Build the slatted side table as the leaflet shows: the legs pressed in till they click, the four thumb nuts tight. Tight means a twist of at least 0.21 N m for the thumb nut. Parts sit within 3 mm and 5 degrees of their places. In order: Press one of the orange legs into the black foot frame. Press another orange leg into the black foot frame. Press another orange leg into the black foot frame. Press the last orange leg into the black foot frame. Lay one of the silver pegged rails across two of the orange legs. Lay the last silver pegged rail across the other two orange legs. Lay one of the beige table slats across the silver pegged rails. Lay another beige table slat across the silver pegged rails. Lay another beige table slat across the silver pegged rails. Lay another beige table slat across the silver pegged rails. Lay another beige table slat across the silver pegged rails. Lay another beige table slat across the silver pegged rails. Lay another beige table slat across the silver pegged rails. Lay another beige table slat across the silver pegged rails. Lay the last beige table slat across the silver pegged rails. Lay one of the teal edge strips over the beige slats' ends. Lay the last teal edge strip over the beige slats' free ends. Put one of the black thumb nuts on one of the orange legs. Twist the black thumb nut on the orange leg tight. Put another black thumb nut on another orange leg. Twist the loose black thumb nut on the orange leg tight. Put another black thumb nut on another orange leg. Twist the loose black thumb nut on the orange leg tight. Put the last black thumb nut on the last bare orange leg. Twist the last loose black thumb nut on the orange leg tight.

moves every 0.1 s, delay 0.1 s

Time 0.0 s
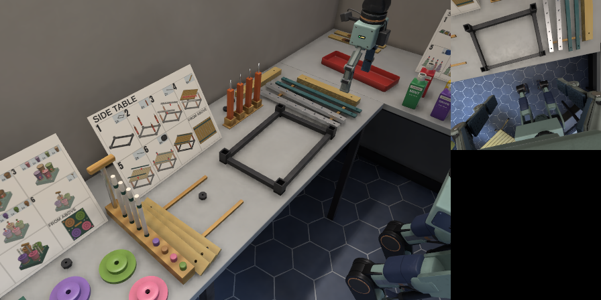C543 R594640477499600500562500578138e664558424

hold
B503501500
B512502499
B524504497
B536507496
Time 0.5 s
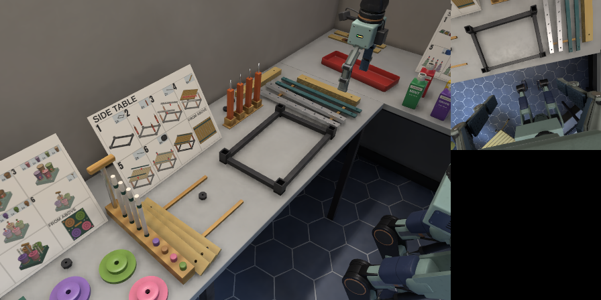C543 R592640479499600500563500578138e662558425

B545509495
B553510494
B560511493
B563511493
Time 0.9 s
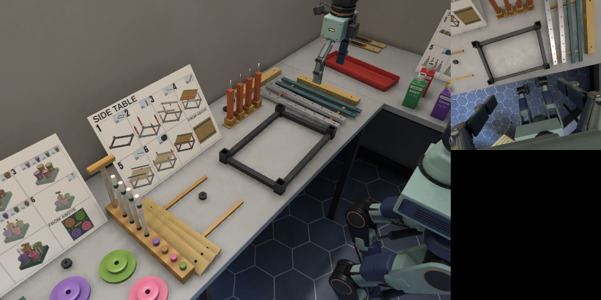C543 R571640493499600500564500577138e640558438

B563511493
B562511493
B558511494
B551510495
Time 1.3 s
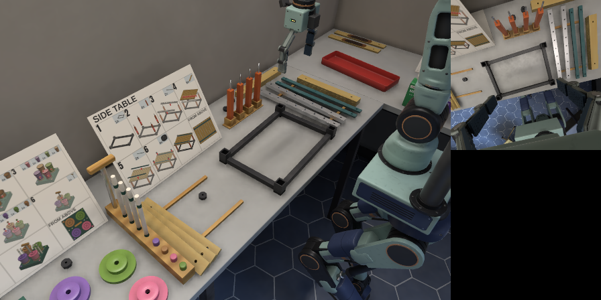C543 R548640508499600500566500575138e616558452

B544508495
B535506496
B523504497
B511502499
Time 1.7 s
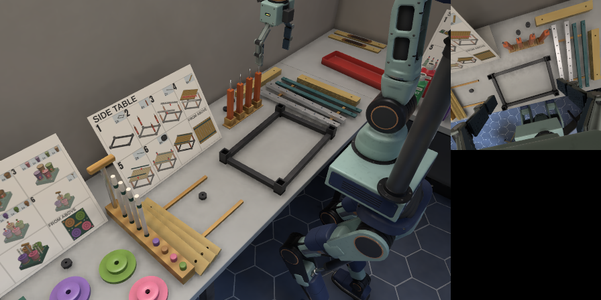C543 R536640517499600500567500575138e604558459

hold
hold
hold
hold
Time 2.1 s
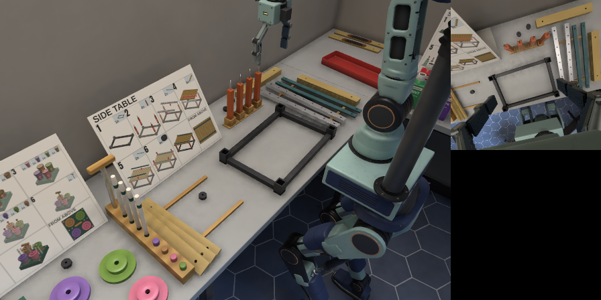C543 R536640517499600500567500575138e602558461

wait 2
R500503500e500503500
R500511500e500511500
R500519500e500518500
R500523500e500521500
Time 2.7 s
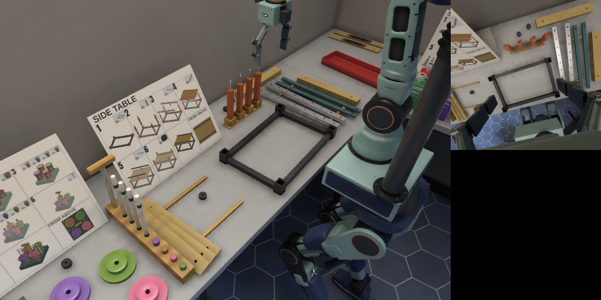C543 R535644517499600500567500575138e602562461

R500524500e500522500
R500521500e500522500
R500513500e501517499
hold
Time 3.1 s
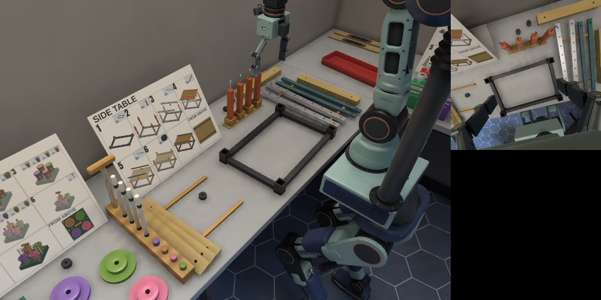C543 R535653518499600500567500575138e602571461

hold
hold
hold
hold
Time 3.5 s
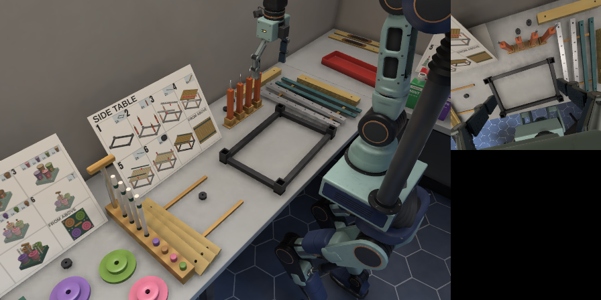C543 R535653518499600500567500575138e602572461

R497496501500496500460
R494493503500491500460
R488495505500483500460
R483499507500476500460
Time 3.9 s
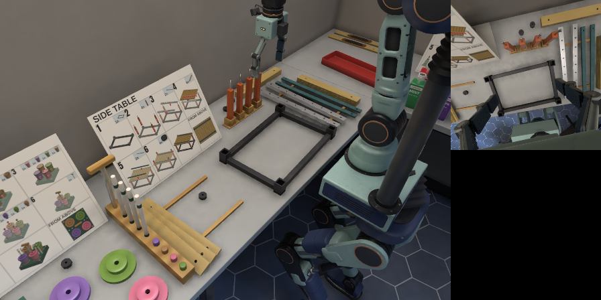C543 R533652518499600500559500581128e601572461

R479504509500470500460
R476507510500466500460
R474508511500464500460
R474508511500464500469
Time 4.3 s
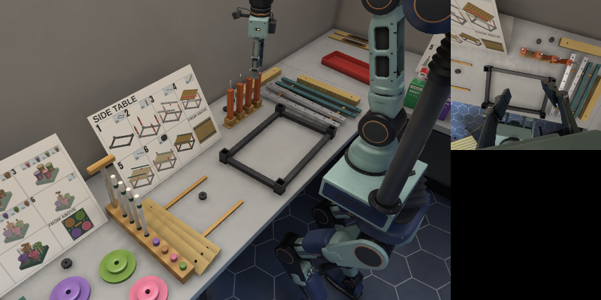C543 R522654523500600500509500600064e591575469

R476507511500464501500
R476507511500464501500
R476508511500465501500
R476509510500466501500
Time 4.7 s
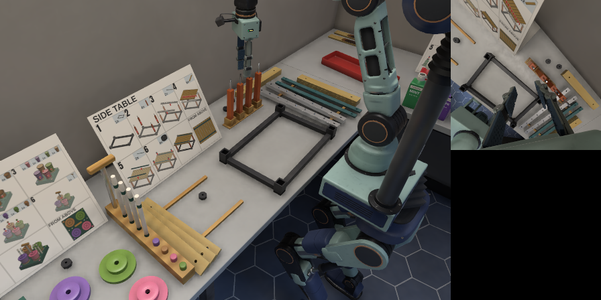C543 R513657527500600499462500592048e585578475

R479509509501470501500
R484509507501477501500
R489509504500484501500
R493509503500490500500
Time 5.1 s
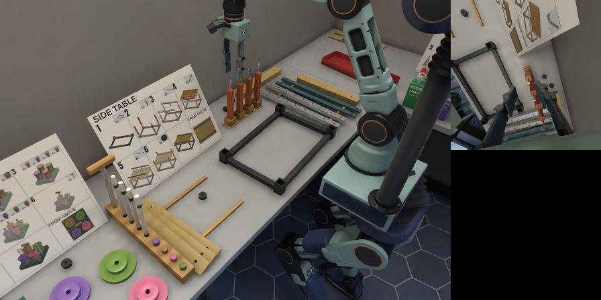C543 R505661530500600500428500569048e578583482

R497507501
R498505500501498501500
R500502500
R500500500500500500500
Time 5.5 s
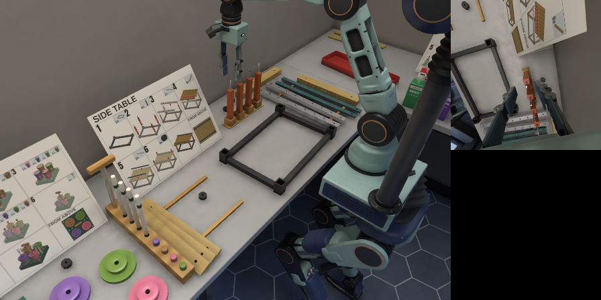C543 R503663531499600500423499564048e577584483

R500500500
hold
hold
hold
R500508501500501500500
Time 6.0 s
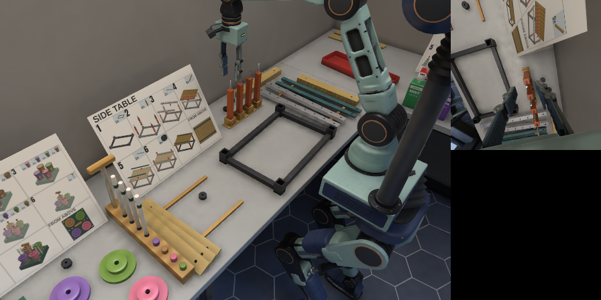C543 R503663531499600500423500564048e577584483

R500516501
R499525501500501500500
R499530501500502500500
R499532501
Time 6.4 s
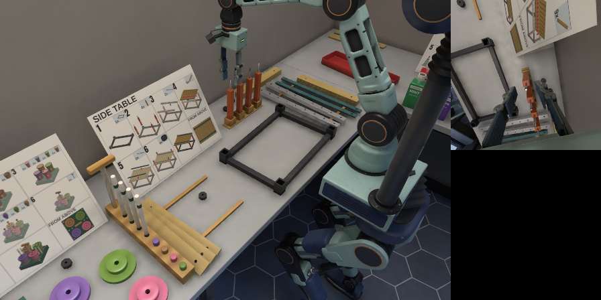C543 R503670531500600500424500565048e576585484

R500531501
R500529500
R500525500
R500519499
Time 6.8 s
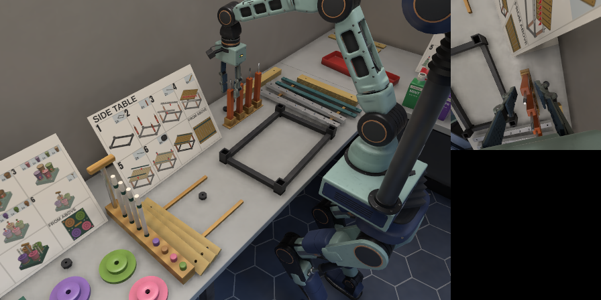C543 R503683532500600500425500566048e573587486

R500513499
R500507500
R500505500
hold
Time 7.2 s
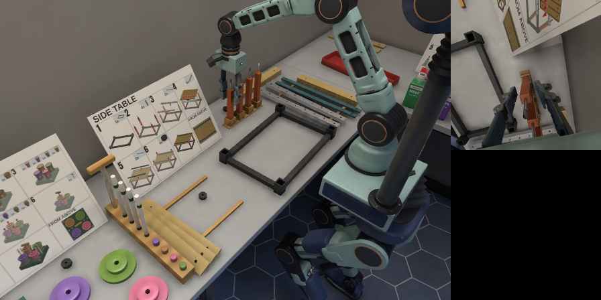C543 R503690531500600500425500566048e572588487

hold
R500500500500500500460
R500500500500500500460
R500500500500500500460
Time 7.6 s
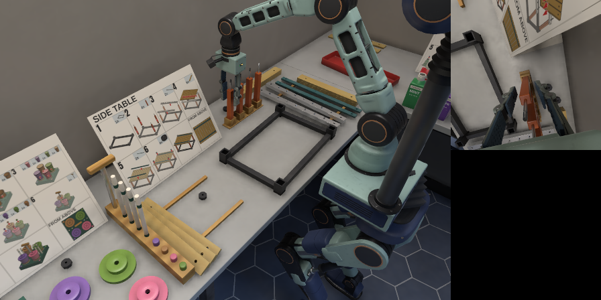C543 R503690531500600500425500566047e572588487

R500500500500500500461
hold
hold
hold
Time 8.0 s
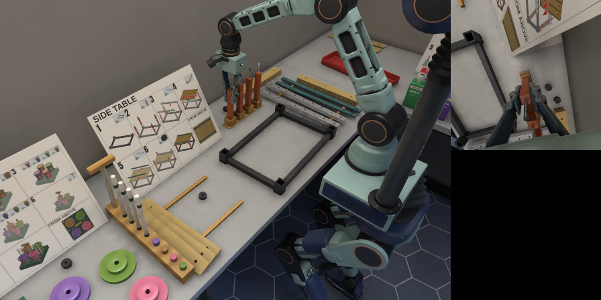C543 R503690531500600500425500566019e572588487

hold
Re503501504
Re508502511
Re511503516
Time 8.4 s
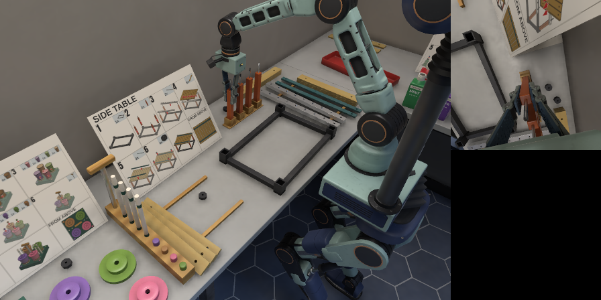C543 R503690531500600500425500566019e573588488

Re512503518
Re513505519
R499499500e513506519
Re512507519
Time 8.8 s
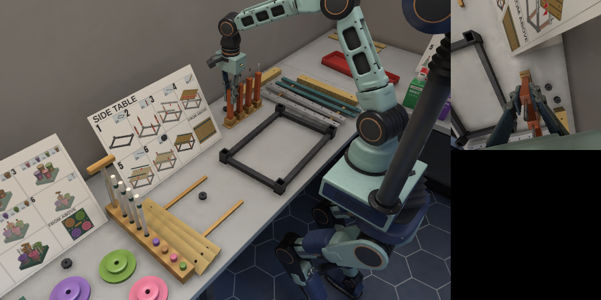C543 R503690531500600500425500567019e577590495

Re513508520
Re513510521
Re515514526
R500500501500500501500e514514524
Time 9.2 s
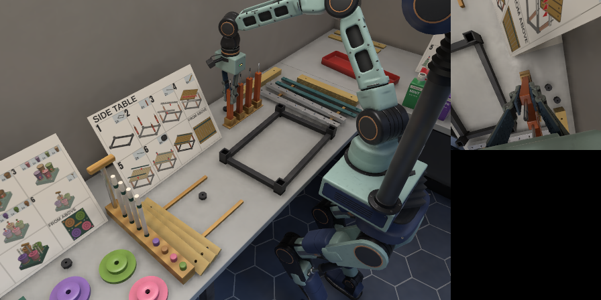C543 R503690531500600500425500567019e582593504

Re512515523
R499499500e510517523
Re510520523
Re509523523
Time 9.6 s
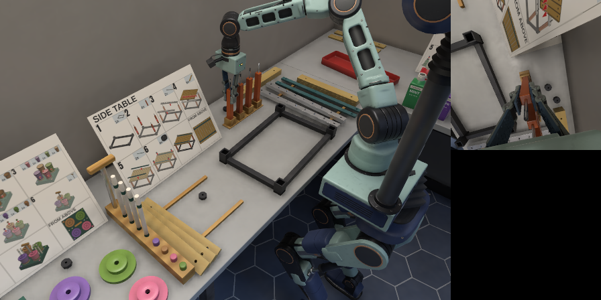C543 R503690531500600500425500567019e587600514

Re508525523
R499498500e507523520
R499490500e505511510
R500482501
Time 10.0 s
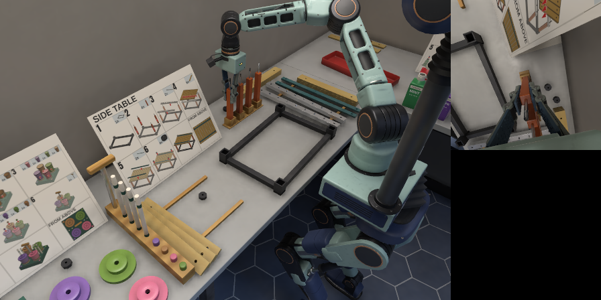C543 R503690531500600500426500567019e590610523

R500476500
R500474499
R502479495
R505487489
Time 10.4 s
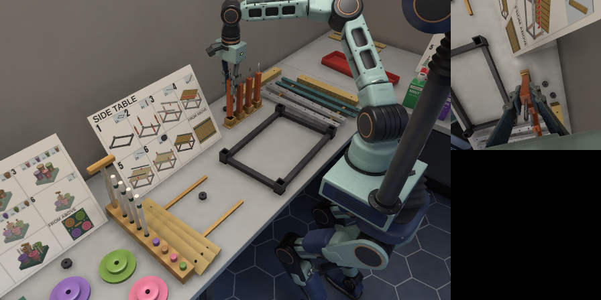C543 R503679531499600500426499567019e591608522

R510492478
R515494467500499500500e516487493
R518496459e518486491
R519498455e517484489
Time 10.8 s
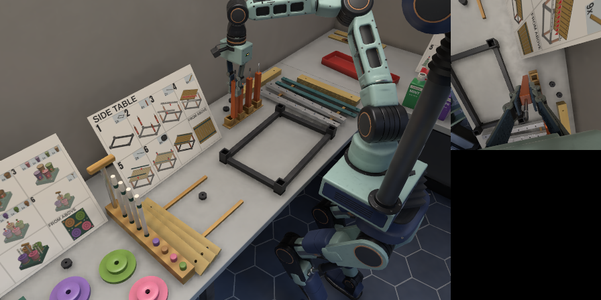C543 R508676520499600501425498566019e596602519

R520499453
R520499454499499499500
R521499453
R521499453e513488487
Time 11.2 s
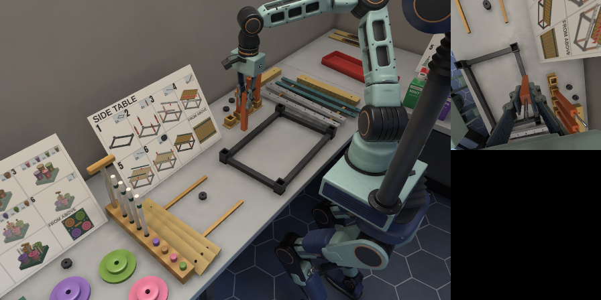C543 R518675497499600501424499565019e605593511

R520499453
R520498454499499500500
R521498453
R520499454
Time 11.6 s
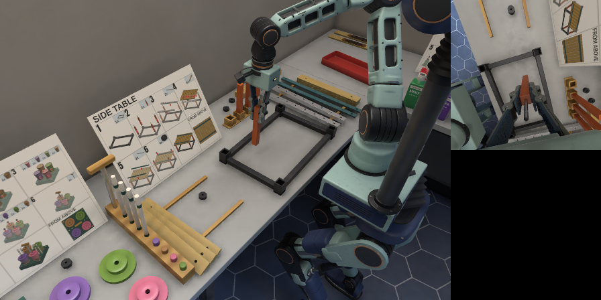C543 R526675479499600501424498565019e609589506

R520499453498499499500
R520499453
R519499455e498496494
R518499455e495498497
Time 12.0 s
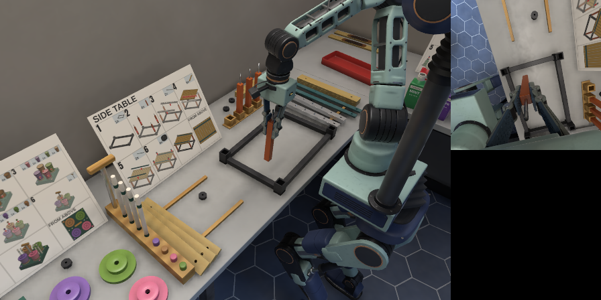C543 R535675459499600500423499564019e611584500

R515500463499499500500e494498496
R512502471
R508504480
R505505488
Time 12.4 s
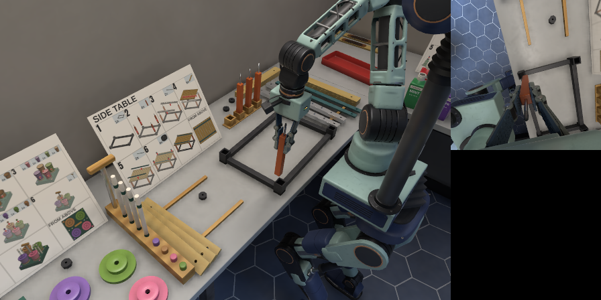C543 R541675444499600500423499563019e610583497

R502504494
R501503497
hold
hold
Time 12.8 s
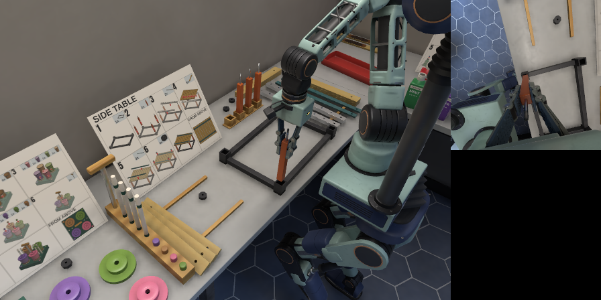C543 R542677441499600499423500563019e608582495

R500500500
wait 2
R500501500
R501506500
R501512500
R501516500
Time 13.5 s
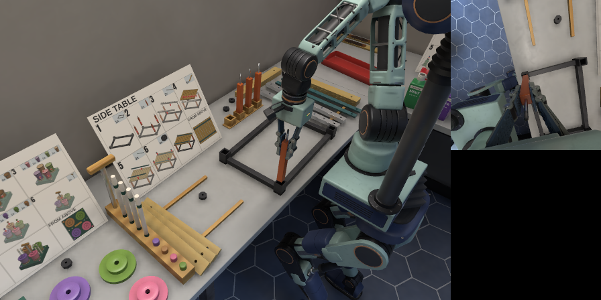C543 R543679441499600499423500563019e608582495

R501518500
R500516501
R500513500
R500510500
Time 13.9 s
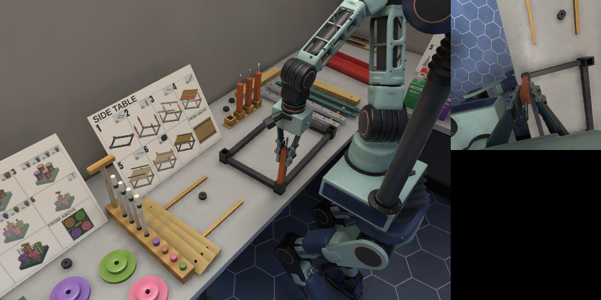C543 R543686442499600499423500563019e606581493

R500508500
R500506500
R500505500
R500505500
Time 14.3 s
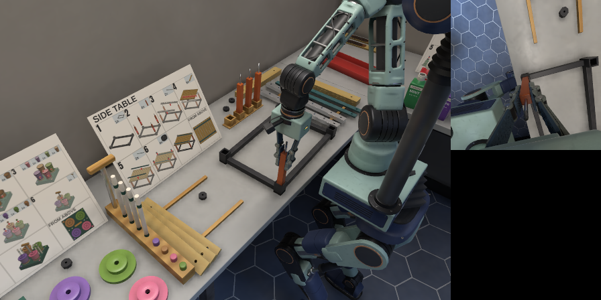C543 R543689441499600499423500564019e605580492

hold
hold
R499500500
hold
hold
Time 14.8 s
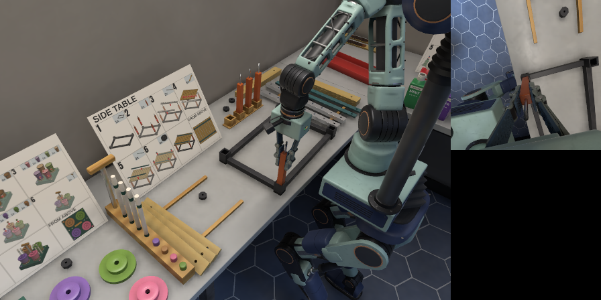C543 R543689441499600499423500564019e605580492

hold
R500500500
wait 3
R500500500500500500521
hold
hold
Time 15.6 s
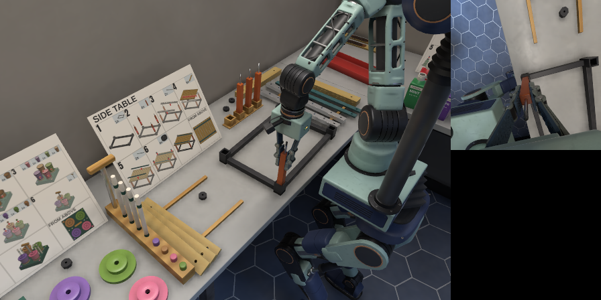C543 R543689441499600499423500564022e605580492

hold
hold
hold
R500499500500500500508
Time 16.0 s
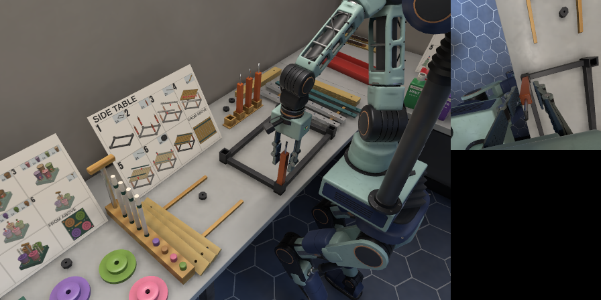C543 R543689441499600499423500564040e605580492

R500493500
R501483501
R502469502
R503460506
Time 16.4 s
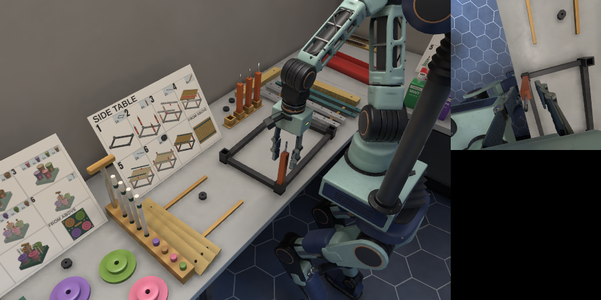C543 R543683442499600499423499563048e606581494

R506459513
R510464522
R512478531
R511489539
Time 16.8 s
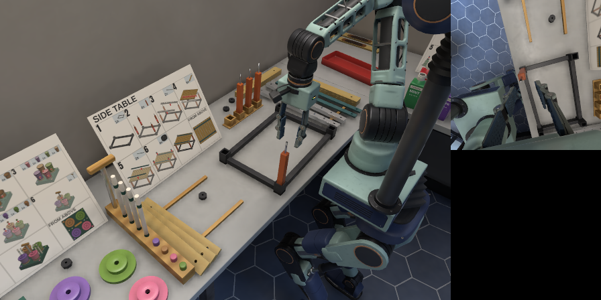C543 R547666451498600499423500563048e617588506

R504495546501501499500
R495497551
R488497552501501499500
R484497553
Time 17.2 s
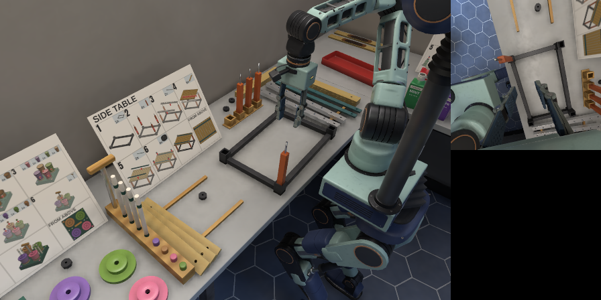C543 R546665469499600499423500564048e623595512

R481497550
R479497549501501500500
R477497550
R476497549
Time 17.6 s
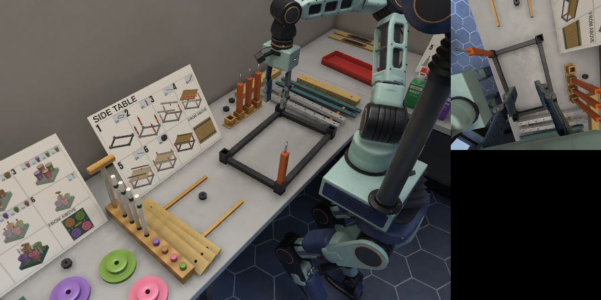C543 R538663491500600498424501565048e623599517

R476497549502501500500
R476497549
R476497550
R476497549501501501500e478511509
